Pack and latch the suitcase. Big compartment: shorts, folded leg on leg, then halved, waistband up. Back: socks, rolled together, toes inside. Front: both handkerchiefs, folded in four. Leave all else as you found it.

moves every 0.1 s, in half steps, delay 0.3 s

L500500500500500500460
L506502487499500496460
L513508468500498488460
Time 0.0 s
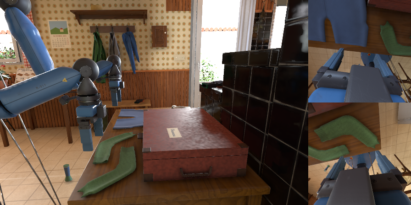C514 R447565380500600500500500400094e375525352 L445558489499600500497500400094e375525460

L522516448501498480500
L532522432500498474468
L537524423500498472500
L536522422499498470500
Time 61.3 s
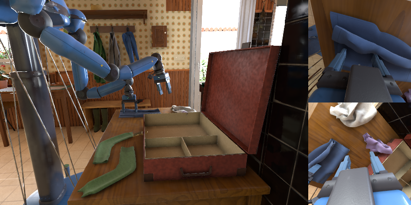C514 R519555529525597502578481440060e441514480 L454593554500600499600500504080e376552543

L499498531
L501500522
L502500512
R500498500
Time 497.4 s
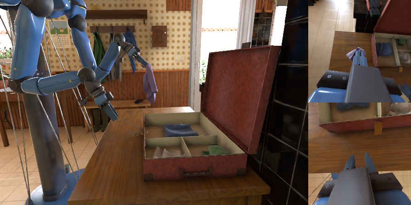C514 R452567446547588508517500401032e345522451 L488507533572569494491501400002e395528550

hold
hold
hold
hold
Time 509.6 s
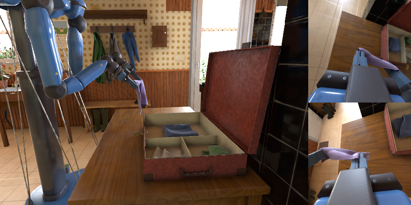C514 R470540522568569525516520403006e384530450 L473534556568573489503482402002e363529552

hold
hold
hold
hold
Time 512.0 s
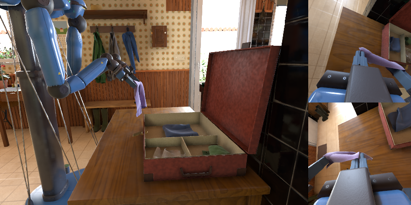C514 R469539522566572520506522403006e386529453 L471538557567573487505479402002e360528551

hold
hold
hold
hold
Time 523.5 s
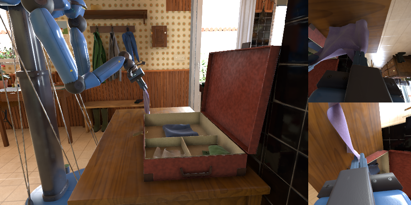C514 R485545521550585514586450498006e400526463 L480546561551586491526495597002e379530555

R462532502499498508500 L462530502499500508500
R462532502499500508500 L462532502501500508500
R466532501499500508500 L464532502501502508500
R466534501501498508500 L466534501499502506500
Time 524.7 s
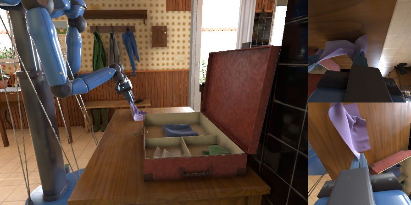C514 R461567522536592515593463500006e388529454 L456567561538592489528500596002e358528550

R469536499 L468536501499500504500
R470536501501498504500 L467536499499500506500
R472534500499498506500 L471534498
R478528499 L478528499501502504500
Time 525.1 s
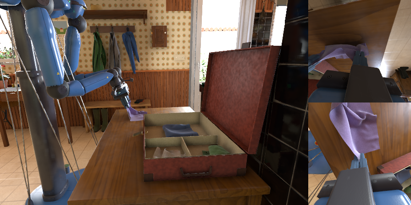C514 R455576522532594515595467501006e385530451 L449575562534593489528501596002e352526548

R484520500500500502500 L484518500
R492508501 L492508501
hold
hold
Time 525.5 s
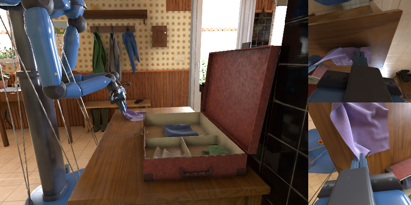C514 R449583521529595515595470502006e383530449 L443582561530595488529503596002e348525547

hold
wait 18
R506494497 L504496499
R514486496 L508492501
R519478495 L512486500
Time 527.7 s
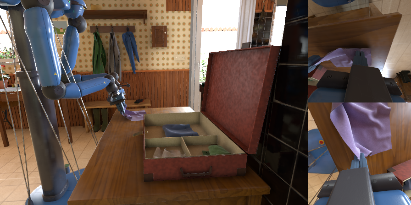C514 R448584522529595515596471502006e382530448 L442584561530595488529503596002e348525547

R526474496 L514484502
R532478495498500502500 L520488501
R534484495 L524494500
R534488495501500504500 L527496502500500502500
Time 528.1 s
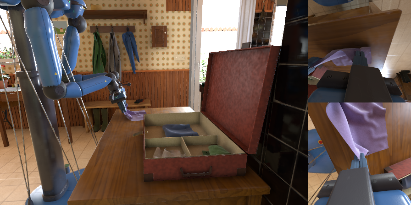C514 R451581521529595515596471502006e383530449 L444581561530595488529503596002e349525547

R536490495501500504500 L527494502
R536494496499500504500 L526496500498500502500
R536498496 L526502500499500504500
R536504498497498505500 L526506500501500504500
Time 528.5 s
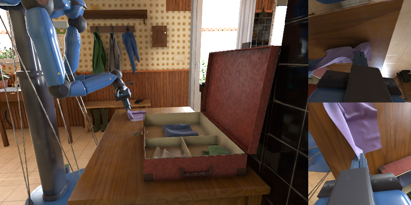C514 R458577520526595515596473502006e387529452 L449580562529595488529503596002e354527549

R534510499497498505500 L524508500
R536512498497500505500 L526508500500500502500
R536512498497500505500 L526508498501500504500
R532516497497500505500 L524512498501502504500
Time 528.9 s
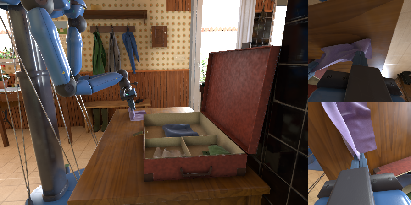C514 R466578519523596514597476503006e392528457 L455581562527596488529504596002e361528551

R530520497496500503500 L524514500499502504500
R528522500496500503500 L522516501
R526524498497500505500 L520516499501500504500
R520520499496500503500 L516512500
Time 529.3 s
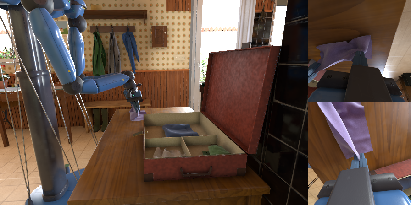C514 R474581519520597511598480504006e399527461 L461583562524596488530505595002e368529553

R514512500 L512508500500500502500
R506506499498500500500
hold
hold
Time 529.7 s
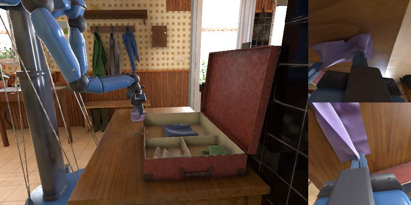C514 R479586519517598508598482504006e404525465 L465586562522597487530506595002e373530554

hold
hold
hold
hold
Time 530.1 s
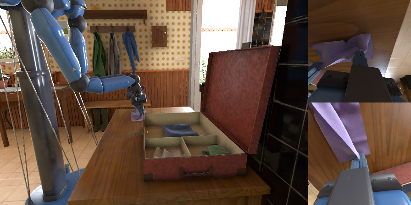C514 R479587519517598508598482505006e405524465 L465586562522597487530506595002e375530554

hold
R504504499499500506500 L502502502501500504500
R508508499498498510500 L507506503501500508500
R512512498498498514500 L513510504504502510500
R514514496497500519500 L513514506504502512500
R516516496495500519500 L511514506504502514500
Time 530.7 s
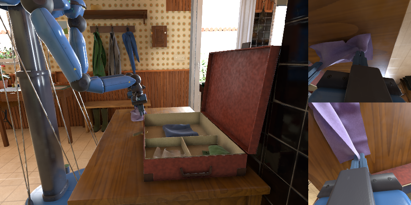C514 R480587519515599507599485505006e406524466 L466587562520597488530506595002e375530554

R516516496495498519500 L511512506504502514500
R512516496495498519500 L509512509502502514500
R510516496495500517500 L507512509502500514500
R509512495494500513500 L503510508504500512500
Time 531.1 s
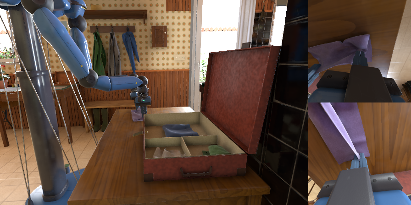C514 R483591518501600504600499506006e415520470 L468590563511599490531507595003e383529555

R507508495496500511500 L503506504503500508500
L500504502
hold
L496500503
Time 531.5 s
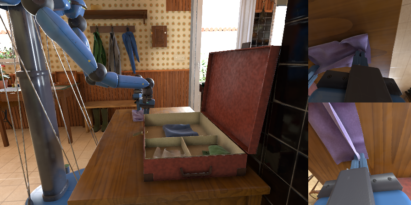C514 R485594518489599500599511506006e425513476 L470592564502600491530508595004e390529557

hold
hold
hold
hold
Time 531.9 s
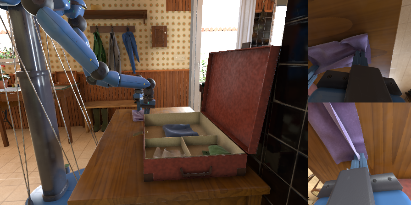C514 R485595518488599500599512506006e428511477 L470592564501600491530508595004e391528557

hold
hold
hold
hold
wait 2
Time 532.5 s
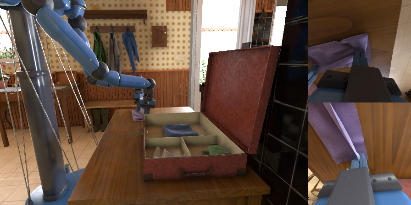C514 R485595518488599500599512506006e428511477 L470592564501600491530508595004e391528557

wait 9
R504498499500500500515 L499500508500500500524
R506498499500500500512 L502500514
R508498499 L505500517
R508498499 L506500515
L504500510
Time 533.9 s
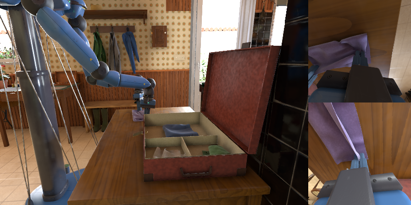C514 R486594518487599500599513506006e428511477 L470592565501600491530509595006e392528557

hold
hold
hold
hold
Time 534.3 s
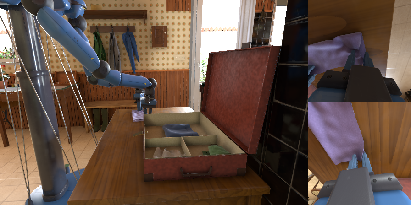C514 R487594517487599499599513506018e430510477 L471593568501600491530508595028e393528558

R512500500499500496500 L510498502
R524498500501500494500 L519494505
R531490501501500494500 L526488508
R528480500501502492500 L526480510502500498500
R518472501500504490500 L520470513501500494500
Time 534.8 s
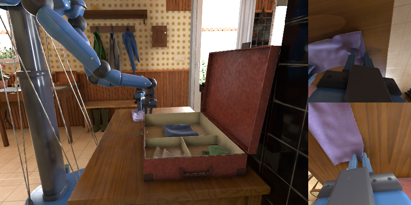C514 R489594518489599499599511506018e430509477 L473592568501600491530508595028e394528558

R505464503500506490500 L512462512501500492500
R491462507500514490500 L504460512500500490500
R483464509500522490500 L498462512500500490500
R477466508501524492500 L494464513500498490500
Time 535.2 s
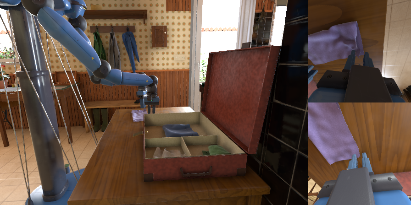C514 R494589518496600500600504504018e431509477 L478587571504600492530507595028e398527559

R475466510501524492500 L496462513501498492500
R477466510501524492500 L496462513499500492500
R479468507501524494500 L496462513499500492500
R483474507501518496500 L496470511501500492500
